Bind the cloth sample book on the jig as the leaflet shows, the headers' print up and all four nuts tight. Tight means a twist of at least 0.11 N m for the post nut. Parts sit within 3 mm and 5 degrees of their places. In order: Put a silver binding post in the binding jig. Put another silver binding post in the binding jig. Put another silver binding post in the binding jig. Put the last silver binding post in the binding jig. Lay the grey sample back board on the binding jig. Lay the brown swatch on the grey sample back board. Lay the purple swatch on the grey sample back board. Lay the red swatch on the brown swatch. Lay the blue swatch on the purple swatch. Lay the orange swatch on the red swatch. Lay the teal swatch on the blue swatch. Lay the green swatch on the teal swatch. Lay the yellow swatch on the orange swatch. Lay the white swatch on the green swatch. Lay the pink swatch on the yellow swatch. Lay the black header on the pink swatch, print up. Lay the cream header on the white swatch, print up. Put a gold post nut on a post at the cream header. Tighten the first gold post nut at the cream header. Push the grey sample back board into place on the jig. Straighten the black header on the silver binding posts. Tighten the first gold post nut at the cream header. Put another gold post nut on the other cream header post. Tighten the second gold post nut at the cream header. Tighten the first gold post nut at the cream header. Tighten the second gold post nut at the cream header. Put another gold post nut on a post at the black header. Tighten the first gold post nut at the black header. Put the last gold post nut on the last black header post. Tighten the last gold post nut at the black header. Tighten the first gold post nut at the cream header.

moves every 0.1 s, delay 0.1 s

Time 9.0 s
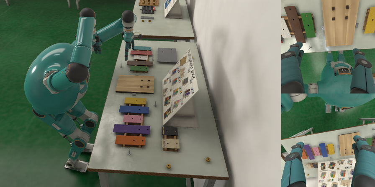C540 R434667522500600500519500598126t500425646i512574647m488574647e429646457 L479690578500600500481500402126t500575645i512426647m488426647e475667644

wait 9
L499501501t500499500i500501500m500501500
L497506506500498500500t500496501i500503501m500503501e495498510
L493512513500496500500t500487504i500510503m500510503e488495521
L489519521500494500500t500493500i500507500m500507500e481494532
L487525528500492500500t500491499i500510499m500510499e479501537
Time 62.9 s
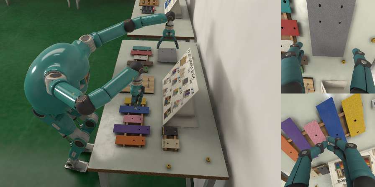C540 R492719489500600500543500590000t500492645i512507646m488503646e436681442 L549716647500600500600500493126t500576646i512426647m488426647e476677649

R506504543500495500500
R505504543500495500500
R504504542500495500500e519497526
R504503543501494499500
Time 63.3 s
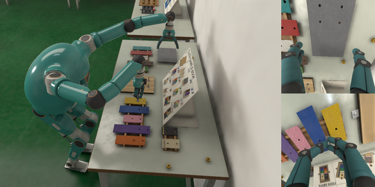C540 R495721508500600500536500593000t500492645i512507646m488503646e446682453 L549717647500600500600500493126t500576646i512426647m488426647e476677649

R505503544501494499500
R505503542500495500500
R504503534500496500500
R503502523500497500500
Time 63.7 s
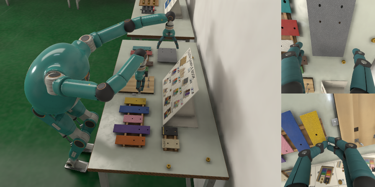C540 R497723527500600500528500596000t500492645i512507646m488503646e454681466 L549717647500600500600500493126t500576646i512426647m488426647e476677649

R502500512
hold
hold
hold
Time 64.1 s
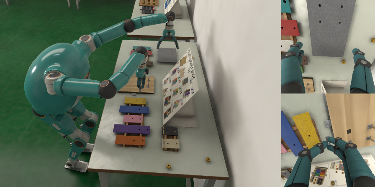C540 R498723531500600500526500597000t500492645i512507646m488503646e457681471 L549717647500600500600500493126t500576646i512426647m488426647e476677649

hold
R501501505501500500500
R501502511502499500500
R502503517502499500500
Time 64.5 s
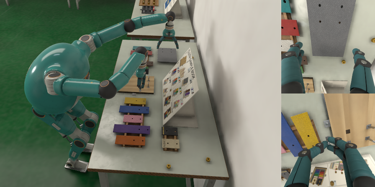C540 R498723533500600501526499597000t500492645i512507646m488503646e457681472 L549716647500600500600500493126t500576646i512426647m488426647e476677649

R502504522502499500500
R502504524503500500500
R502504523503500500500
R502504519502499500500
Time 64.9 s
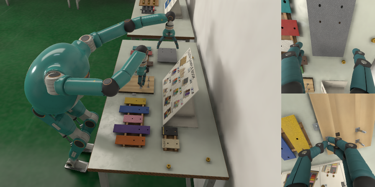C540 R499725542500600505525495597000t500492645i512507646m488503646e459683478 L549717647500600500600500493126t500576646i512426647m488426647e476677649

R501503514502499500500e502499508
R501503509
R502504506
R502506505
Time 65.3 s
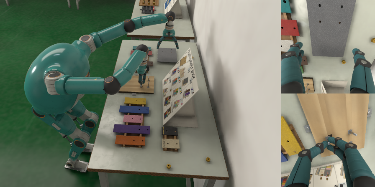C540 R500726548500600507524493597000t500492645i512507646m488503646e461683482 L549717647500600500600500493126t500576646i512426647m488426647e476677649

R501506505
R501503503
hold
R500500500
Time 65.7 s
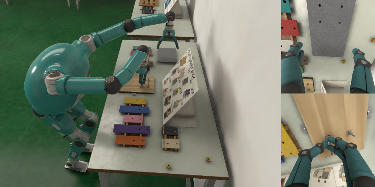C540 R500728550499600507524494597000t500492645i512507646m488503646e461684484 L549717647500600500600500493126t500576646i512426647m488426647e476677649

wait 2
R500501500
R500502500
R500502501
R500502501
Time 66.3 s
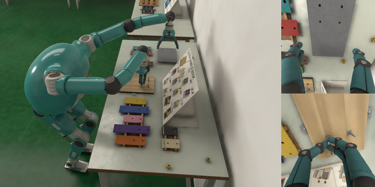C540 R500729550500600507524493597000t500492645i512507646m488503646e461685484 L549717647500600500600500493126t500576646i512426647m488426647e476677649

R500502500
hold
R500501500
hold
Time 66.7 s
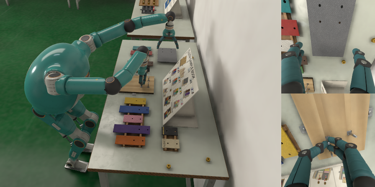C540 R500729550500600507524493597000t500492645i512507646m488503646e461685484 L549717647500600500600500493126t500576646i512426647m488426647e476677649

R499501500
hold
R500500500
hold
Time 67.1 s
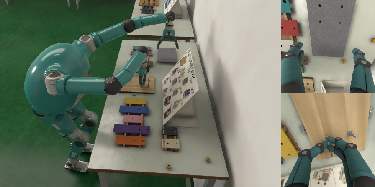C540 R500730550500600507524493597000t500492645i512507646m488503646e461685484 L549717647500600500600500493126t500576646i512426647m488426647e476677649

hold
R500500500
R500501500
hold
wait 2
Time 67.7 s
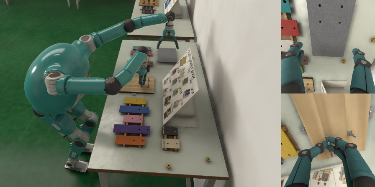C540 R500730550500600507524493597000t500492645i512507646m488503646e461685484 L549717647500600500600500493126t500576646i512426647m488426647e476677649

Rt500501500i500498500
Rt500499500i500500501
Rt500498500i500502500m500502500
Rt500497500i500503499m500503500
Rt500496500i500504499m500505500
Rt500493500i500507500m500510501
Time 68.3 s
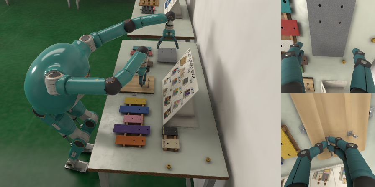C540 R500730550500600507524493597000t500490645i512509646m488505645e461685484 L549717647500600500600500493126t500576646i512426647m488426647e476677649

Ri500507500m500509501
Rm500507501
hold
Rm500502500
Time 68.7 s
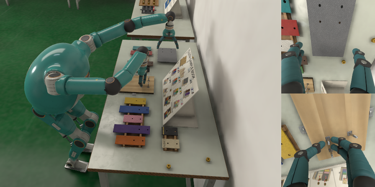C540 R500730550500600507524493597015t500483645i512516646m488515646e461685484 L549717647500600500600500493126t500576646i512426647m488426647e476677649

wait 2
R500492500
R500483500
R500480501
R499481500499501500500t500495500i500505500m500505500
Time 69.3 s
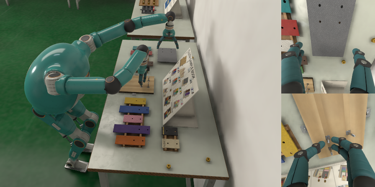C540 R500726550500600507524493597015t500483645i512516646m488516646e461684484 L549717647500600500600500493126t500576646i512426647m488426647e476677649

R497484496498504500500t500487500i500513500m500514500
R496486492497508500500t500496500i500504500m500505500
R496488489496510500500t500491500i500509500m500509500
R496489489496510500500t500486500i500514500m500514500e495484495
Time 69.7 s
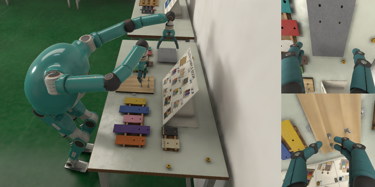C540 R499719548500600504530496595032t500475645i512524646m488524647e460679484 L549717647500600500600500493126t500576646i512426647m488426647e476677649

R498494493497506500500t500478500i500522500m500521500e496487497
Re498494500
hold
Ri500504500
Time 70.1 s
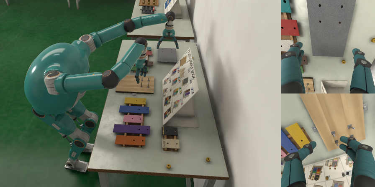C540 R498716545500600500539500592067t500457645i512541646m488541647e459675483 L549717647500600500600500493126t500576646i512426647m488426647e476677649

Rm500502500
hold
hold
hold
Lt500504498i500495498m500495498
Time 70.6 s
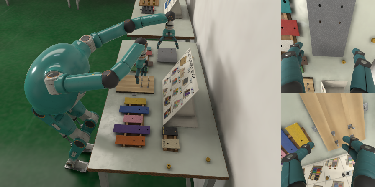C540 R498716545500600500539500592075t500453645i512545646m488545647e459675484 L549717647500600500600500493126t500576646i512426647m488426647e476677649

Lt500513492i500486493m500486493
Lt500522485i500477486m500477486
Lt500522482i500477484m500477484
hold
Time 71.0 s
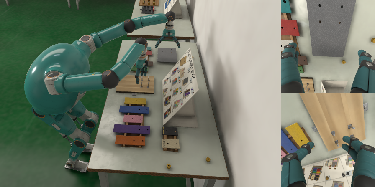C540 R498716545500600500539500592075t500453645i512545646m488545647e459675484 L549717647500600500600500493126t500591636i512410638m488410638e476677649

hold
Lt500503497
hold
R499500499500501500500 L500501500t500500501
R499500495500504500500 L501504502t500499501i500501501m500501501
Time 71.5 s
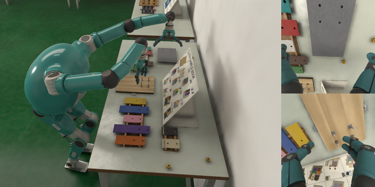C540 R498716545500600500539500592075t500453645i512545646m488545647e459675484 L549717647500600500600500493126t500601626i512398629m488398629e476677649

R499501491500508500500t500501500 L501508505t500496504i500504503m500504503
R498502486500513500500 L501513508t500498501i500502501m500501501
R497502483500517500500i500499500m500499500 L501517511t500497503i500503502m500502502
R497502480500518500500 L502519512500499500500t500496503i500505502m500504502
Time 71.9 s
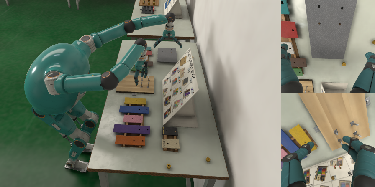C540 R497717541500600500550500587074t500454645i512545646m488545647e458675480 L549720649500600500600500493126t500599628i512401631m488400631e476679650

R498503480500518500500t500501500 L503519512t500495504i500506503m500504502
R498503480500518501500 L503519511t500495504i500506503m500503501
R497503481500518501500t500501500i500499500 L502517511t500496504i500504503m500504502
R497503481500518500500 L501514509t500497503m500505503
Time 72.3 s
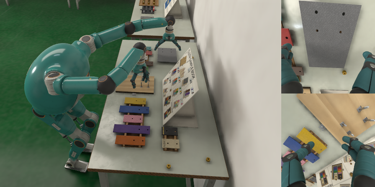C540 R496718533500600500572500570073t500454645i512545646m488545647e456676472 L550728654500600500600500494126t500595632i512407634m488404633e477683652

R497503480500518500500 L500510506t500498502m500505503
R498503480500518500500m500499500 L501505503t500497502i500503502m500502501
R498503480500518500500t500501500e491497484 Lt500499500i500501500m500502501
R498502481500518500500i500499500
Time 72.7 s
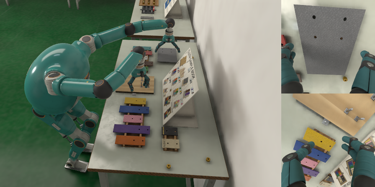C540 R495719524500600500588500547072t500455645i512544646m488544647e452676464 L551733657500600500600500494126t500591635i512410636m488409636e477685652

R498502481500518500500
R498503480500518501500m500499500
R498502479500518500500t500501500 Li500499500
R498502480500518500500t500505500i500497500m500497500
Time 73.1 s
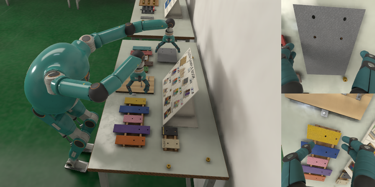C540 R494720515500600500598500521071t500456645i512544646m488544647e448676458 L551733657500600500600500494126t500591635i512411636m488410636e477684652

R498502481500518500500t500501500i500499500m500499500
R498502481500518500500i500499500m500499500
R498503482500518500500
R498502482500518500500
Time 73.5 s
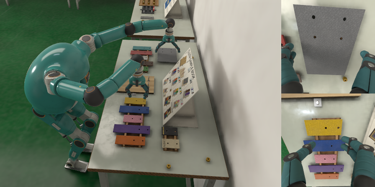C540 R493721506500600500600500493068t500458645i512542646m488542647e444676452 L551733657500600500600500494126t500591635i512410636m488410636e477684652

R498502481500518500500i500499500m500499500e489497489
R498502480500518501500
R498502480500518501500t500501500
R499502481499518500500
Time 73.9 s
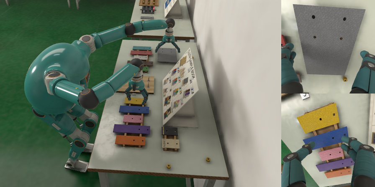C540 R492722498500600500594500466068t500457645i512542646m488542647e439676447 L551733657500600500600500494126t500591635i512410636m488410636e477685652

R499502481499518500500i500499500
R498502481500518500500m500499500
R498502480500518500500
R497502480500518500500t500501500i500499500
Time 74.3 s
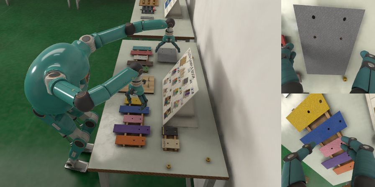C540 R491723489500600500581500441067t500458645i512541646m488542647e435676442 L551733657500600500600500494126t500591635i512410636m488410636e477685652

R497502480500518500500
R497502481500518500500t500504500i500497500m500497500
R498502481500518500500t500501500i500499500m500499500e489497493
R498502480500518500500m500499500
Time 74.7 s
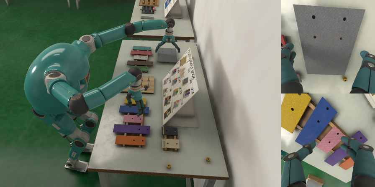C540 R490724481500600500561500421064t500459645i512540646m488541647e430677438 L551733657500600500600500494126t500591635i512410636m488410636e477685652

R498502479500518500500
R497502480499518500500
R497501480499518500500i500499500m500499500
R498501480500518500500
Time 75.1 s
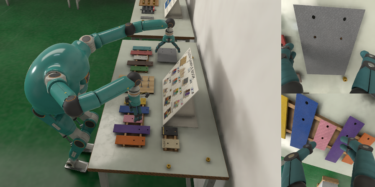C540 R489725472500600500537500407063t500460645i512540646m488540647e425676435 L551733657500600500600500494126t500591635i512410636m488410636e477685652

R498502480500518500500
R498503481500518500500
R498502482500518500500t500501500m500499500
R499501485500514500500
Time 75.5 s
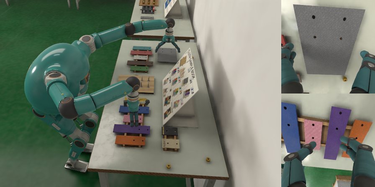C540 R488726463500600500510500400062t500460645i512539647m488539647e420677432 L551733657500600500600500494126t500591635i512410636m488410636e477685652

R499501489500510500500
R499501495500505500500
R500500499
hold
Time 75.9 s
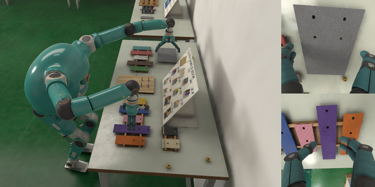C540 R487726458500600500494500400061t500460645i512539647m488539647e418677431 L551733657500600500600500494126t500591635i512410636m488410636e477685652

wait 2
L499501500t500501499i500502501
L499503500t500499500i500504502m500502501
L499505500t500502499i500502501m500499500
L499506499t500499501i500503501m500502501
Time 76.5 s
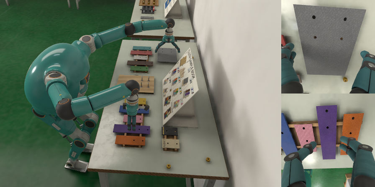C540 R487726458500600500494500400061t500460645i512539647m488539647e418677431 L551734657500600500600500494126t500591634i512411637m488410636e476685653

L500506499t500501501i500500501m500502502
L500506499t500497503i500500501m500503502
L500506499t500501500i500498499m500499500
L500504499t500495503i500504502m500504502
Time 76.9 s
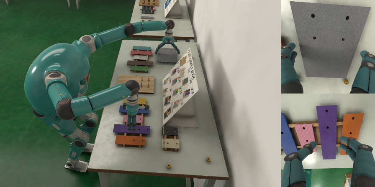C540 R487726458500600500494500400061t500460645i512539647m488539647e418677431 L550736656500600500600500494126t500591635i512412638m488412638e476686654

Lt500498502i500501501m500501501
L500500500
hold
hold
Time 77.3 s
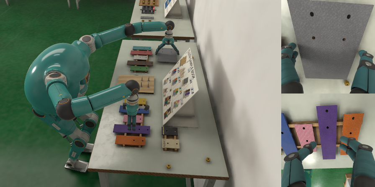C540 R487726458500600500494500400061t500460645i512539647m488539647e418677431 L550737656500600500600500494126t500589638i512413639m488413639e476687654

hold
L500501500
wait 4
Lt500491505i500507504m500506504
hold
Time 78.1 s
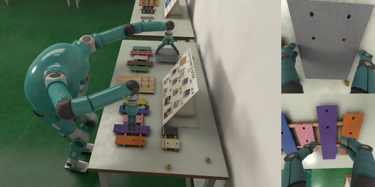C540 R487726458500600500494500400061t500460645i512539647m488539647e418677431 L550738656500600500600500494126t500588638i512413639m488413639e476687655

Li500507504m500506504
Lt500499500i500501500m500501500
Lt500494503i500505502m500504502
Lt500488505i500509504m500509504
Lt500484506i500513505m500512505
hold
Lt500484506i500513505
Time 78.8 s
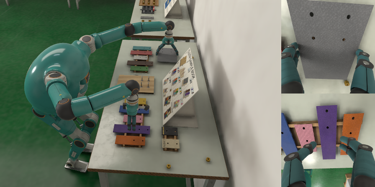C540 R487726458500600500494500400061t500460645i512539647m488539647e418677431 L550737656500600500600500494126t500581642i512419642m488419642e476687654

hold
Li500512505
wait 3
L500499500
L499497501
L499496501
L500495500
L499491498
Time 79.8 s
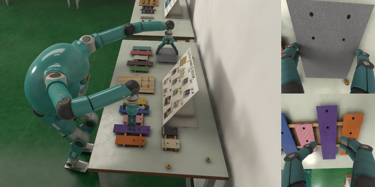C540 R487726458500600500494500400061t500460645i512539647m488539647e418677431 L550737657500600500600500494126t500581642i512419642m488419642e476686655

L497486498
L496483498
L496485498
L498491498
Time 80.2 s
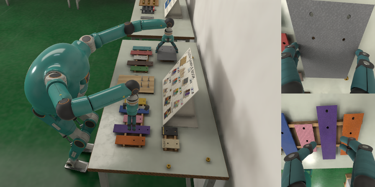C540 R487726458500600500494500400061t500460645i512539647m488539647e418677431 L549731656500600500600500494126t500581642i512419642m488419642e475684655

hold
hold
hold
hold
L494498495500506500500
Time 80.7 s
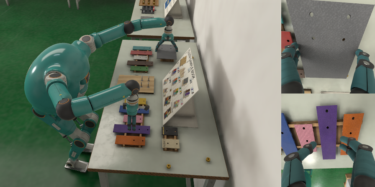C540 R487726458500600500494500400061t500460645i512539647m488539647e418677431 L549729655500600500600500494126t500581642i512419642m488419642e475683655

L488496489500513500500
L485495487500515500500
L485495487499515500500
L485494486499515501500
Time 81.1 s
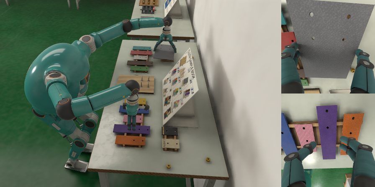C540 R487726458500600500494500400061t500460645i512539647m488539647e418677431 L544728652500600501598500479126t500581642i512419642m488419642e471682661

L485494486500514501500
L486495486500514500500
L486495487500514500500
L486495487499515500500
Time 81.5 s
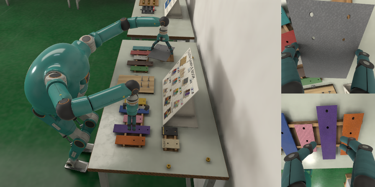C540 R487726458500600500494500400061t500460645i512539647m488539647e418677431 L538725645500600501591500458126t500581642i512419642m488419642e467681666

L487495487499515500500
L487495487500515501500
L486495488500514501500
L485495487500514500500
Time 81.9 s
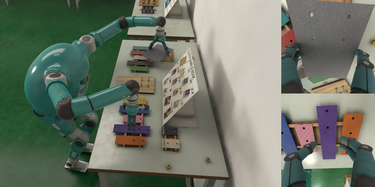C540 R487726458500600500494500400061t500460645i512539647m488539647e418677431 L532723640500600500579500438126t500581642i512419642m488419642e464680669

L485495485500515500500
L483496478499515501500e498495501
L481498469499515501500e500495499
L480499466500516500500e502497497
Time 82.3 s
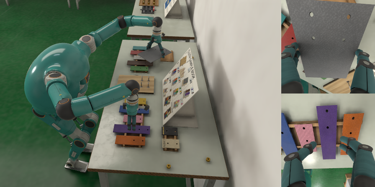C540 R487726458500600500494500400061t500460645i512539647m488539647e418677431 L525721632500600500563500422126t500581642i512419642m488419642e462678671

L480500466500516501500
L480499466499515501500
L480498466499515501500
L480500466500515501500
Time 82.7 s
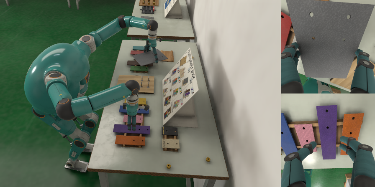C540 R487726458500600500494500400061t500460645i512539647m488539647e418677431 L516721617500600500542500409126t500581642i512419642m488419642e464678669

L480500465500516501500
L481499466499516501500i500513505m500510504
L480499467499515500500
L481499466499515500500e510496484
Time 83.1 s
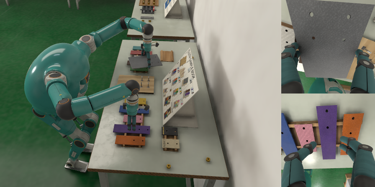C540 R487726458500600500494500400061t500460645i512539647m488539647e418677431 L507721602499600500519500402126t500581642i512419642m488419642e468678664

Re499497500 L483498466499515501500
R500500500500501500500 L487499471500510501500
L492501475
L492504472500501500500
